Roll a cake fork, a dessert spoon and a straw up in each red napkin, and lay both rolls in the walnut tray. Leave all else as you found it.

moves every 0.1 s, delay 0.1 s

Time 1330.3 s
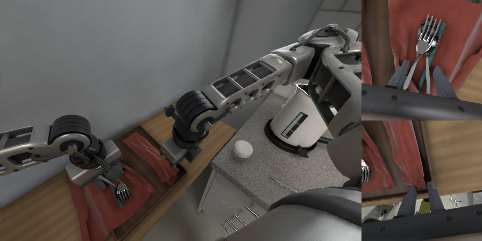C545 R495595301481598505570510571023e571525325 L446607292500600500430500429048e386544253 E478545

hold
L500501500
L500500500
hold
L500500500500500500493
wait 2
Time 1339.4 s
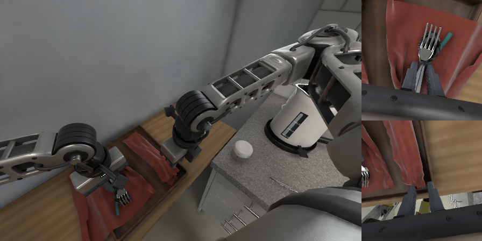C545 R495595301481598505570510571023e571525325 L449608288500600500430500428018e386546254 E478545

hold
hold
hold
hold
hold
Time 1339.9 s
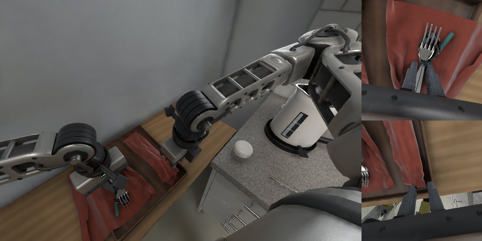C545 R495595301481598505570510571023e571525325 L449608288500600500430500428018e386546254 E478545

hold
hold
hold
hold
hold
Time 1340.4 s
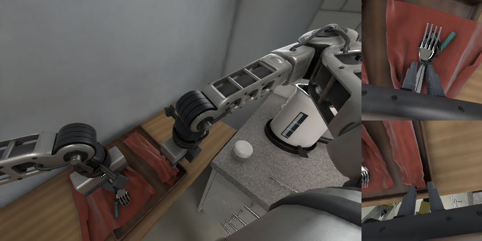C545 R495595301481598505570510571023e571525325 L449608288500600500430500428018e386546254 E478545

hold
hold
hold
hold
hold
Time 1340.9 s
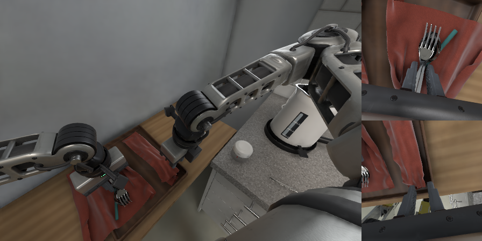C545 R495595301481598505570510571023e571525325 L449608288500600500430500428018e386546254 E478545

hold
hold
L500500500501500500504
L500495500
L500490499500500500508
L500486498e497490500
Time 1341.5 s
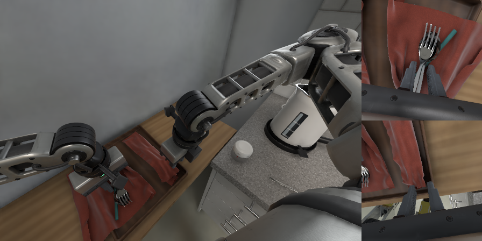C545 R495595301481598505570510571023e571525325 L449606288500600501430500428029e386545254 E478545

L502486494500500500522e497489500
L507488485
L513491477500500500510
L514496476
L512502480500500500505
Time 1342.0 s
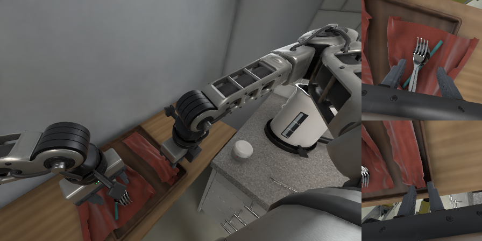C545 R495595301481598505570510571023e571525325 L454600280500600501430501428061e386542254 E478545

L510505486
L507505491
L504502495
hold
hold
